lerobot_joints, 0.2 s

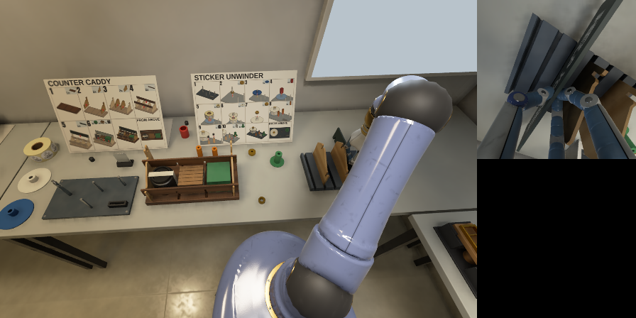R joints 34 43 -2 87 1 49 -126, 489 -311 79, 0 -2 -100, 0 100 -2, 1, tips 0 -12 146, 6 4 146, -5 4 146. Torso joints 487. Base. Camera 14 147 743, 60 -3 -80, -5 -100 0
{"j1.pos": 33.9, "j2.pos": 42.6, "j3.pos": -2.3, "j4.pos": 87.3, "j5.pos": 0.5, "j6.pos": 49.3, "j7.pos": -125.9, "grip.pos": 1, "thumb_x.pos": 0.0, "thumb_y.pos": -12.2, "thumb_z.pos": 146.4, "index_x.pos": 5.7, "index_y.pos": 4.3, "index_z.pos": 145.7, "middle_x.pos": -5.2, "middle_y.pos": 4.3, "middle_z.pos": 146.0, "t1.pos": 486.6, "forward.pos": 0.0, "left.pos": 0.0, "turn_left.pos": 0.0}

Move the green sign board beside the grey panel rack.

{"j1.pos": 34.0, "j2.pos": 43.7, "j3.pos": -2.2, "j4.pos": 87.7, "j5.pos": 0.5, "j6.pos": 47.7, "j7.pos": -125.9, "grip.pos": 5, "thumb_x.pos": 0.0, "thumb_y.pos": 4.6, "thumb_z.pos": 137.2, "index_x.pos": -13.0, "index_y.pos": -7.0, "index_z.pos": 131.9, "middle_x.pos": 13.6, "middle_y.pos": -8.0, "middle_z.pos": 131.2, "t1.pos": 486.6, "forward.pos": 0.2, "left.pos": -0.1, "turn_left.pos": 0.0}
